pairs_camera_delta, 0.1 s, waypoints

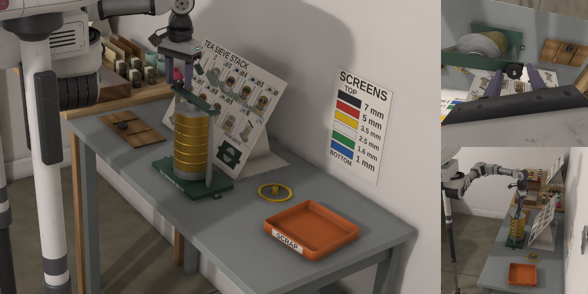R -112 -175 1864, -5 89 46, -84 -29 47, 50. Base. Camera 959, 5 -89 -46

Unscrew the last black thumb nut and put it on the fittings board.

position x=-1 y=+1 z=-2 grip=-31 | base forward=+0 left=+0 turn_left=+0.0
